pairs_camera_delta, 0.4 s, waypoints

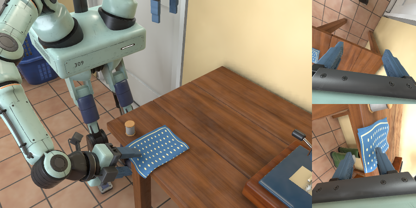R -69 157 733, 68 9 73, 43 -85 -30, 52. L 30 -307 922, 0 77 64, 60 -51 62, 91. Camera 591, 0 -77 -64

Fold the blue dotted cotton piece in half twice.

R: position x=+19 y=-9 z=+12 rotation rx=+0.0 ry=+0.0 rz=-0.1 | L: position x=+0 y=+0 z=+0
